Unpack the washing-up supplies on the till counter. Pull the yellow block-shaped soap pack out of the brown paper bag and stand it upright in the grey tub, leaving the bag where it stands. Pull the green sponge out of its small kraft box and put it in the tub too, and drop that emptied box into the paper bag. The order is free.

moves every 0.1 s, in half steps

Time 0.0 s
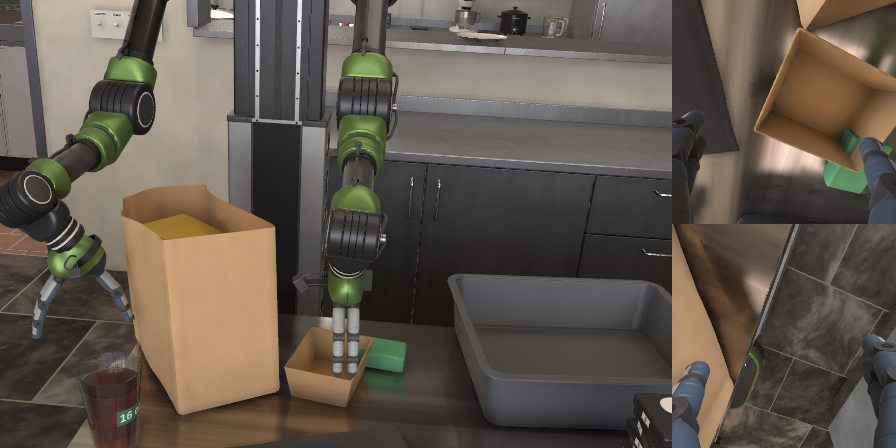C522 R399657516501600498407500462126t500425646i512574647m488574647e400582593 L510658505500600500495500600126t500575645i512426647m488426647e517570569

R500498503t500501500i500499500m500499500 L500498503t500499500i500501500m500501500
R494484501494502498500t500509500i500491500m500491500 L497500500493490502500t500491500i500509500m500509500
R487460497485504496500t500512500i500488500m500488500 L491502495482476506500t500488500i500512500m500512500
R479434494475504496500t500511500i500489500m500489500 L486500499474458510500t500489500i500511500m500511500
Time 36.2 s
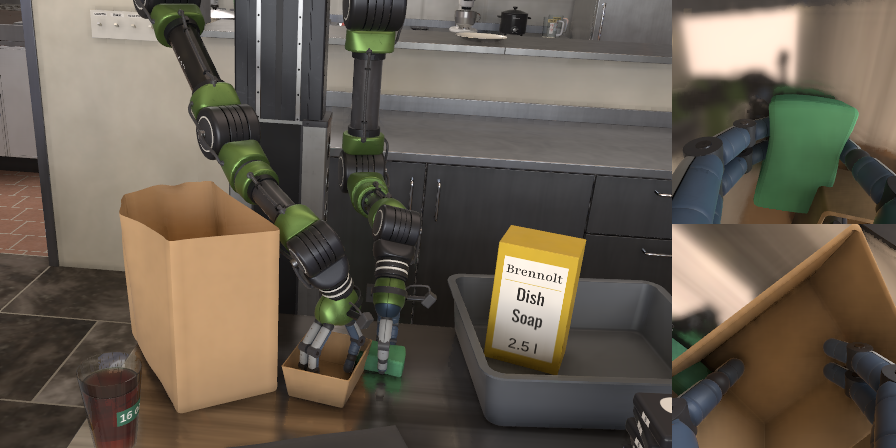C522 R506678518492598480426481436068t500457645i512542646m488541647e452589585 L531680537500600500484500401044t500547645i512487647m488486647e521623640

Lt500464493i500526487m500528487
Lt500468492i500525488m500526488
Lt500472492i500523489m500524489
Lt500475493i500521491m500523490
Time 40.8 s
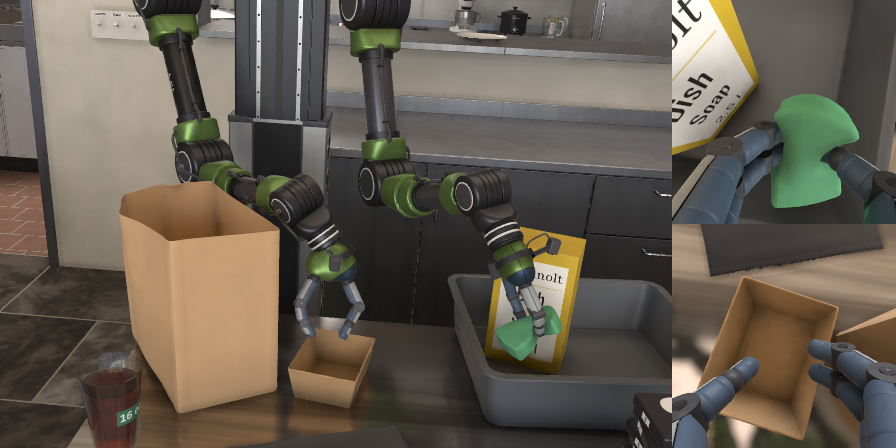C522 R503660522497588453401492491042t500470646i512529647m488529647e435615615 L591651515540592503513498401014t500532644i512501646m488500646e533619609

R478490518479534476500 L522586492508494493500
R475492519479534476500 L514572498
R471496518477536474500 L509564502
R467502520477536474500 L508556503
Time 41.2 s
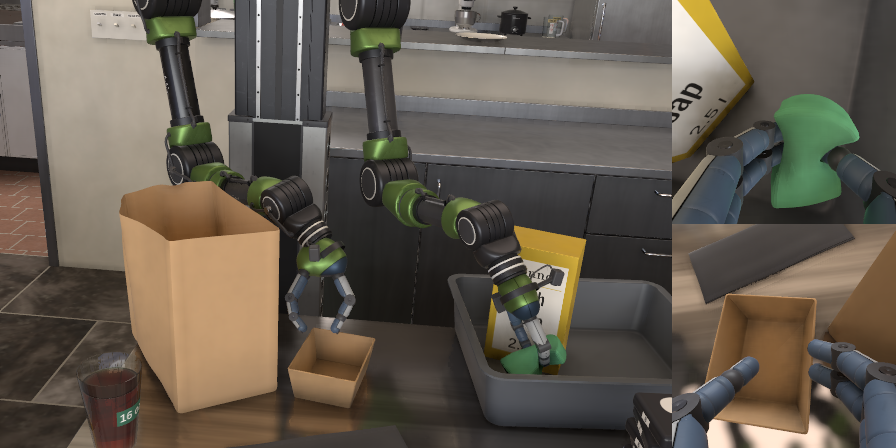C522 R499659524499582443401506511042t500470646i512529647m488529647e428620624 L594663515541591507515501401014t500532644i512501646m488500646e534618607

R464518517477534477500 L505546504
R466540511480530480500 L503528502
R472560501485522483500
R482568491490514490500
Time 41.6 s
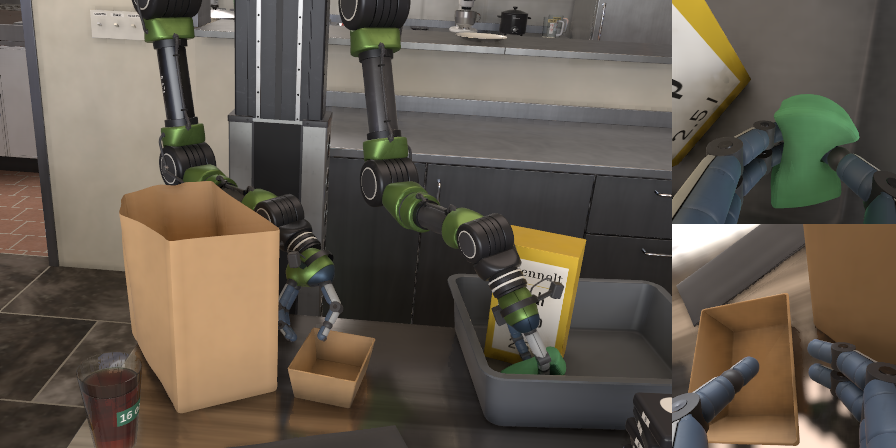C522 R494666526498576435405519526042t500470646i512529647m488529647e423622632 L595668515542591506515500401014t500532644i512501646m488500646e534618608

R488558486
R496536489
hold
hold
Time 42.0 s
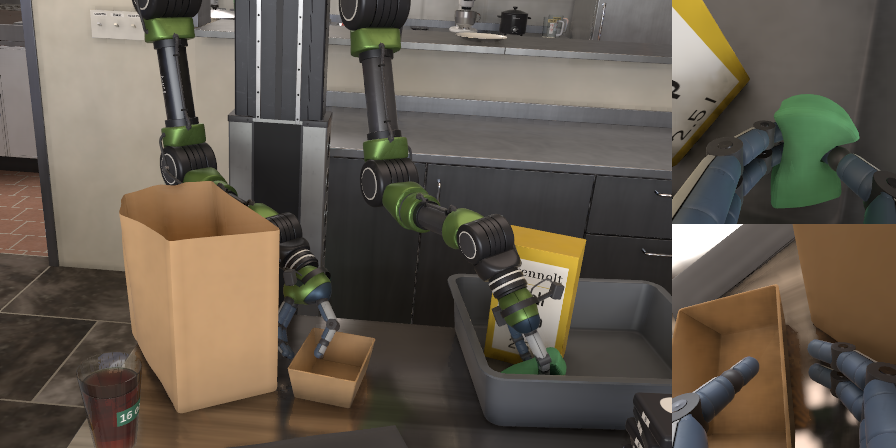C522 R493672523497575434406521527042t500470646i512529647m488529647e423622631 L595668515542591506515500401014t500532644i512501646m488500646e534618608

hold
Rt500504500i500496500m500496500 L498512503m500522486
Rt500505500i500495500m500495500 L498524503t500481495i500507495m500508494
Rt500505500i500495500m500495500 L498532503t500502501i500475503m500476502
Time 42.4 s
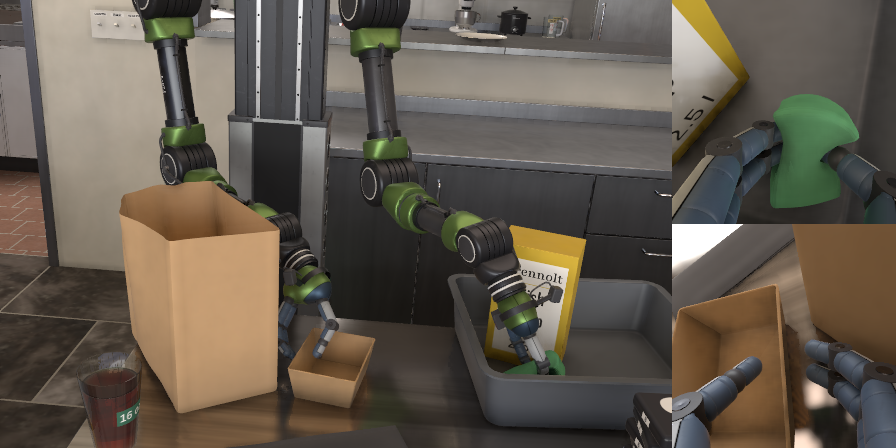C522 R493672524497575434406521527035t500473646i512525647m488525647e423622631 L595671515542591506515500401017t500532644i512498647m488497647e534618608

Rt500505500i500495500m500495500 L499526502t500519501i500454502m500455501
Rt500505500i500495500m500495500 Lt500522501i500459500m500460500
Rt500505500i500495500m500495500 Lt500521500i500463496m500463496
Rt500505500i500495500m500495500 Lt500510500i500479497m500479497
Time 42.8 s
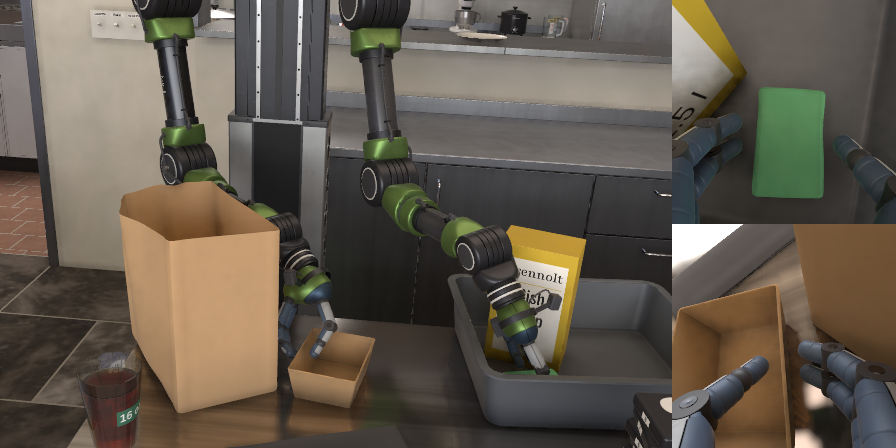C522 R493672524497575434406521527025t500478646i512521647m488521647e423622631 L595674515542591506515500401079t500552645i512456648m488456648e534618608

Rt500505500i500495500m500495500 Lt500502500i500491498m500491498
Rt500505500i500495500m500495500 Lt500498500i500499500m500499500
Rt500505500i500495500m500495500 Lt500497500i500502500m500502500
Rt500505500i500495500m500495500
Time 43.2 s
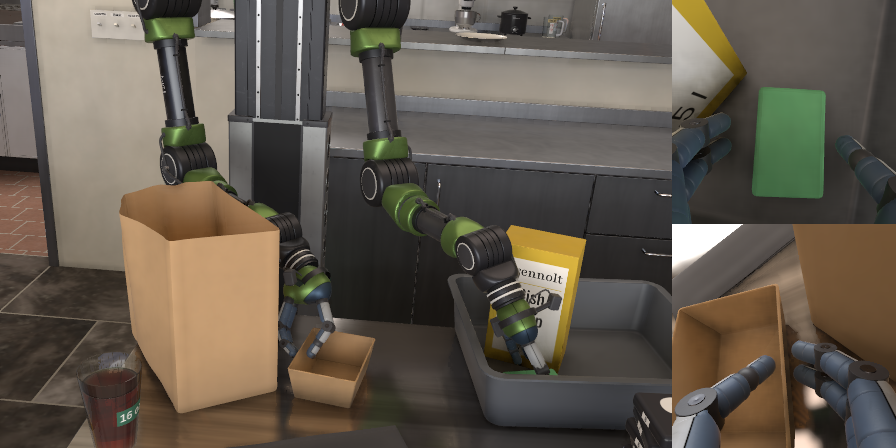C522 R493672524497575434406521527013t500485646i512514647m488514647e423622631 L595674515542591506515500401090t500554645i512447646m488447646e534618608

Rt500505500i500495500m500495500
Rt500505500i500495500m500495500
Rt500505500i500495500m500495500
Rt500505500i500495500m500494500
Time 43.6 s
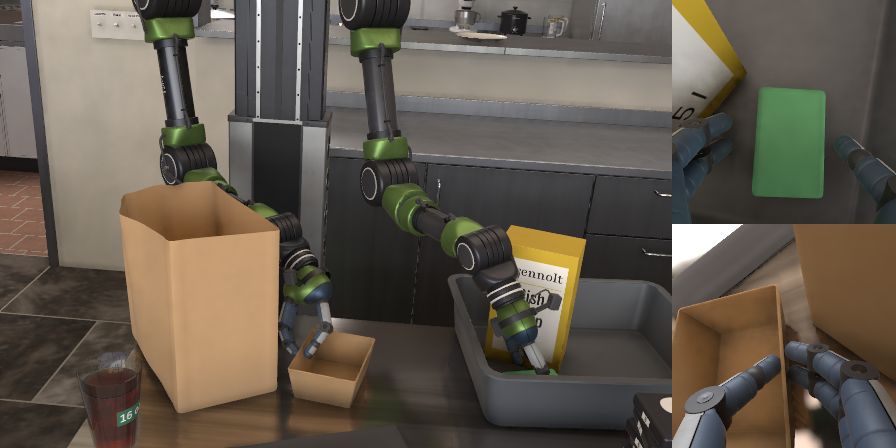C522 R493672524497575434406521527002t500490646i512509647m488509647e423622631 L595674515542591506515500401089t500553645i512447646m488447646e534618608

Rt500505500i500495500m500494500
Rt500502499i500498499m500498499
Rt500506497i500496498m500496497
Rt500509495i500494497m500494496
hold
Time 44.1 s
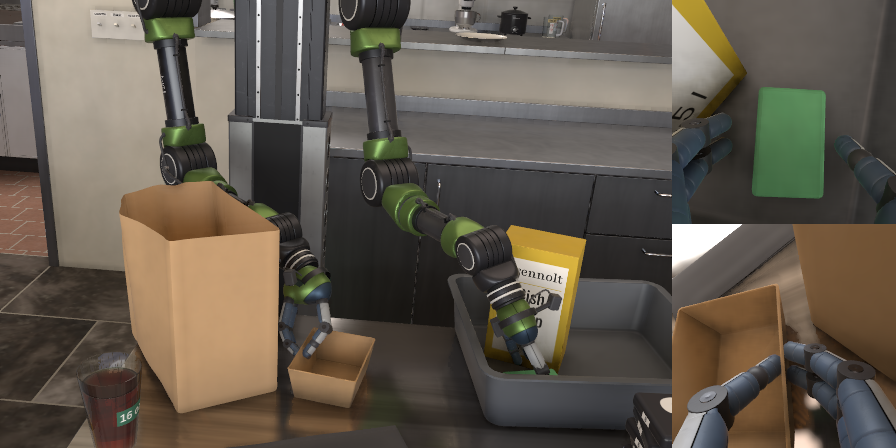C522 R493672524497575434406521527000t500492645i512507647m488508647e423622631 L595674515542591506515500401089t500553645i512447646m488447646e534618608

Rt500509496i500493497m500492497
hold
hold
R499496502 L498496503
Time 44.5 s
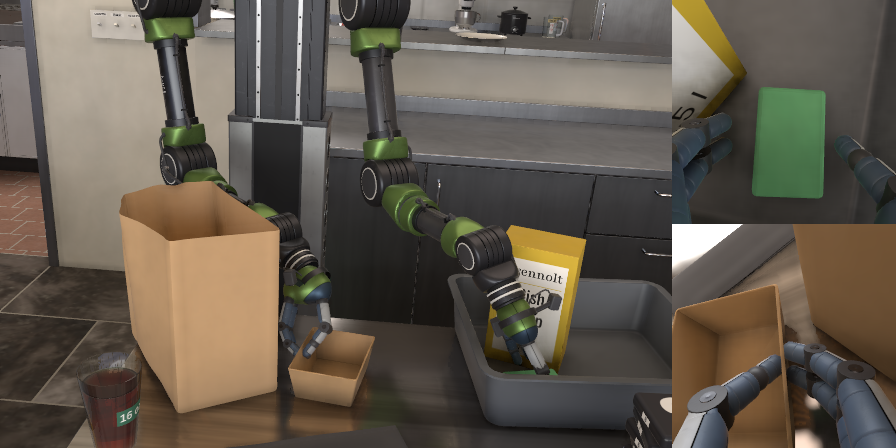C522 R493672524497575434406521527000t500492645i512507647m488508647e423622631 L595674515542591506515500401089t500553645i512447646m488447646e534618608

R499486502e501488498 L499486502e500488500
R499470502e501472498 L499472502e501472498
R499452502e501456498 L499452502e501456498
R498438503e500448500 L498438503e500448500
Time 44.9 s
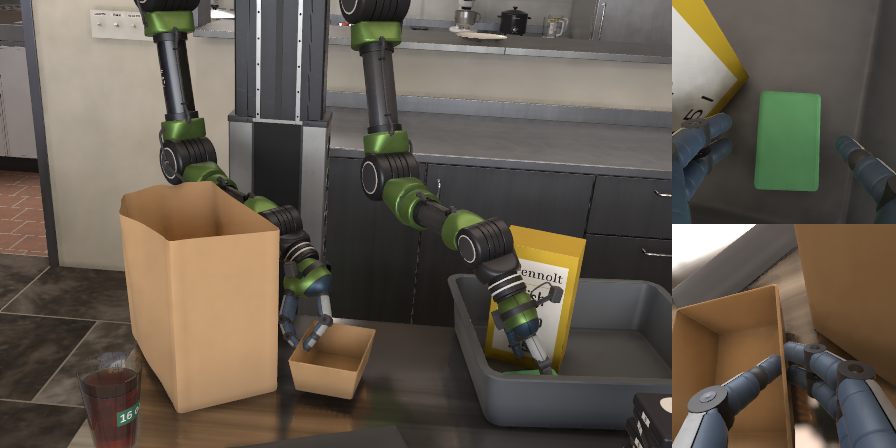C522 R493667523497575434406521527000t500492645i512507647m488508647e423618631 L595669515542591506515500401089t500553645i512447646m488447646e534615608

R498436503e500446500 L498434503e500446500
R498436503e500446500 L498436503e501446498
R498442503e501446498 L499440502e500446497
R499446502e501446498 L499444502e500446497
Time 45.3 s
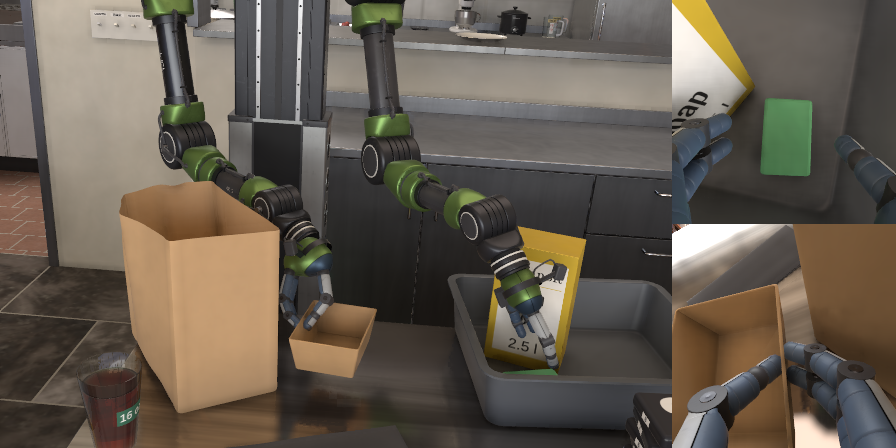C522 R493657524497575434406521527000t500492645i512507647m488508647e423609631 L595658515542591506514500401089t500553645i512447646m488447646e534606608

R499448502e501446498 L499446502e501446498
R499446502e501446498 L499446502e501446498
R499446502e501446498 L498446503e501446498
R498450503e501446498 L498450503e501446498
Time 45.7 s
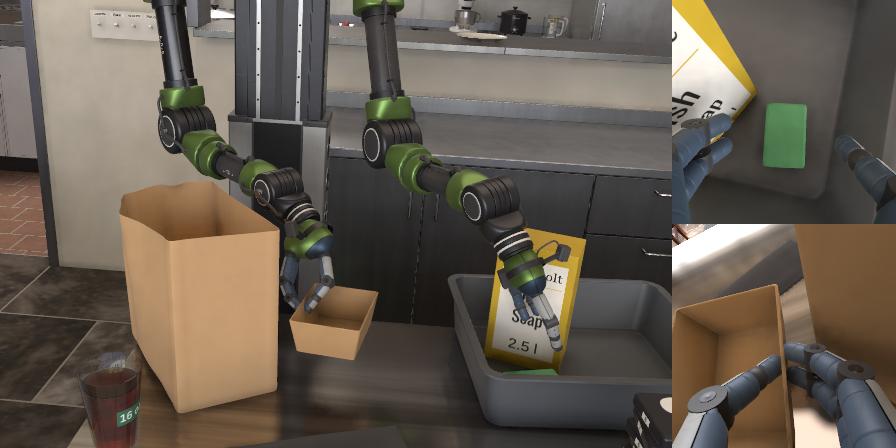C522 R493648524497575434406521527000t500492645i512507647m488508647e423601631 L595650515542591506515500401089t500553645i512447646m488447646e534597608

R498462503e502448497 L498460503e501448498
hold
R499490502
hold
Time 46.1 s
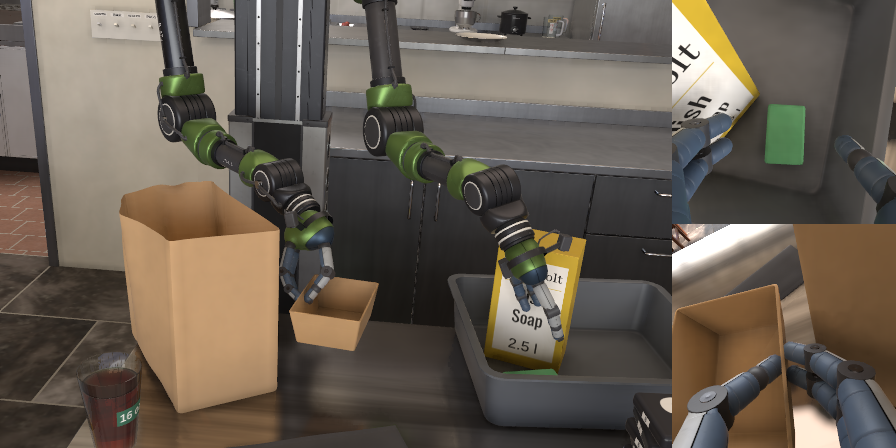C522 R493645524497575434406521527000t500492645i512507647m488508647e423594631 L595646515542591506515500401089t500553645i512447646m488447646e534591608

hold
hold
hold
R499492504 L496494499498502499500
R503462510495494503500 L478478485495510493500
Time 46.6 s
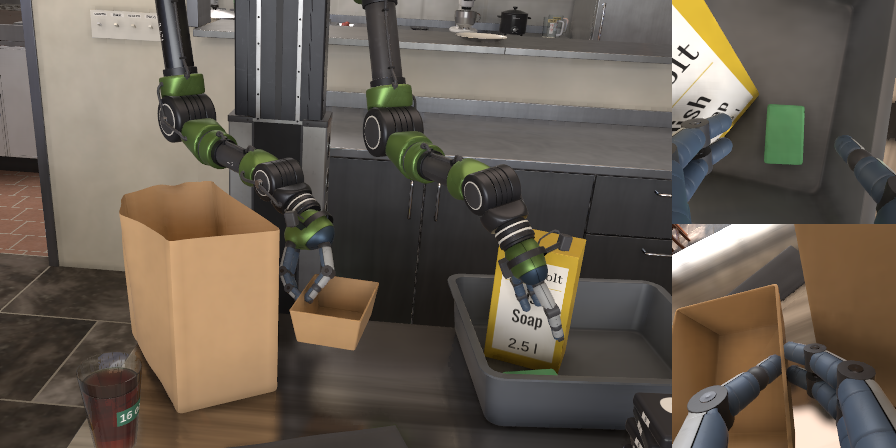C522 R493644524497575434406521527000t500492645i512507647m488508647e423594631 L595646514542591506514500401089t500553645i512447646m488447646e534591608

R507424513491486508500 L459460471491520488500
R508390516487478513500 L444444464489530481500
R503370515485474516500 L439434467490536477500
R494362513485472519500 L439428475491538473500
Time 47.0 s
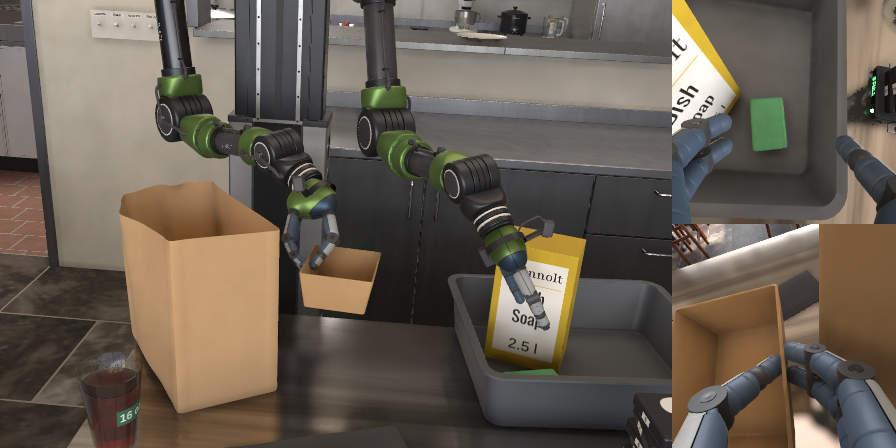C522 R494627526500570428402515514000t500492645i512507647m488508647e421595634 L586637508551586493497494400089t500553645i512447646m488447646e530592611

R487360510485472519500 L441424481494540472500
R475362503488472519500 L441424487498538470500
R461364498491470518500 L442424490501536470500
R443372491494468518500 L445432492504532472500
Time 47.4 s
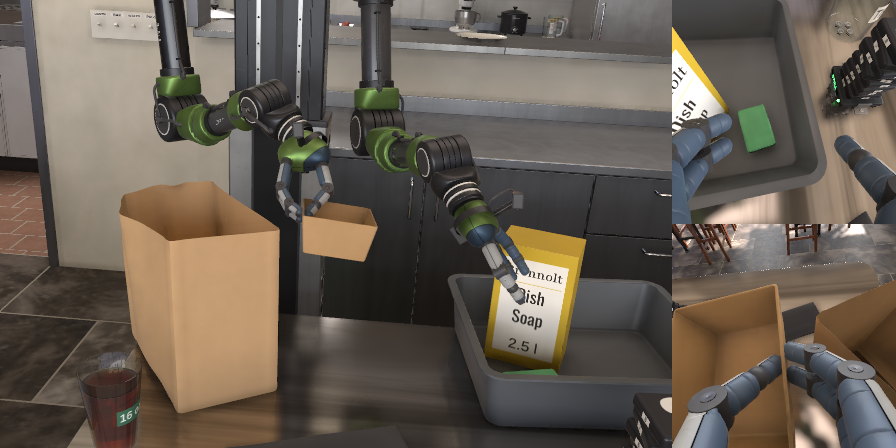C522 R491607526504566425400506499000t500492645i512507647m488508647e420595634 L578626506561577481477495403089t500553645i512447646m488447646e526594616

R426380487495468519500 L455442493504526475500
R409394487500468520500 L471464498
R394406486501470524500 L484480500502508491500
R383422484506470528500
